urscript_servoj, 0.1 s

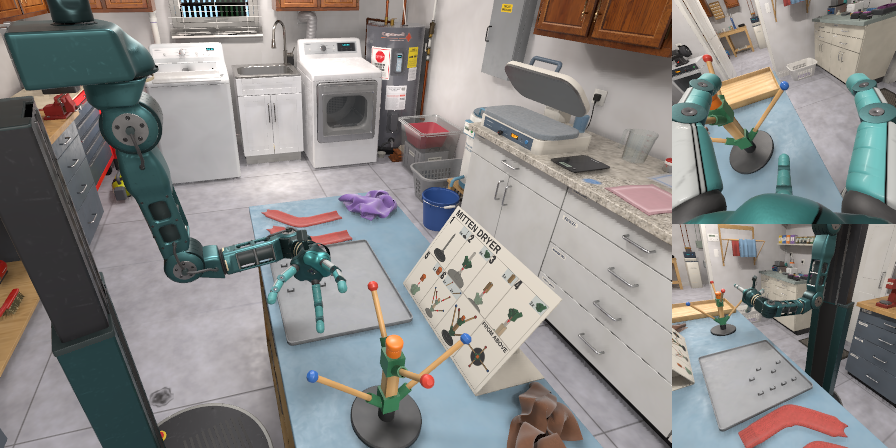R joints 13 0 96 -105 -75 -141, 304 -299 243, -47 -86 -19, -59 47 -66, 148, tips 0 -84 152, 73 42 152, -73 42 152. Torso joints 806. Base. Camera 7 -872 834, 45 73 -52, 85 -52 1
servoj([0.2254, 0.0012, 1.6692, -1.8354, -1.3118, -2.4637])
rq_move(0)
set_thumb([0.000, -0.084, 0.152])
set_index([0.073, 0.042, 0.152])
set_middle([-0.073, 0.042, 0.152])
set_torso([0.806])
set_base([0.000, 0.000, 0.0000])

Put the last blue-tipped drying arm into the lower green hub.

servoj([0.2149, 0.0020, 1.6750, -1.8346, -1.3208, -2.4731])
set_base([0.000, 0.000, 0.0004])
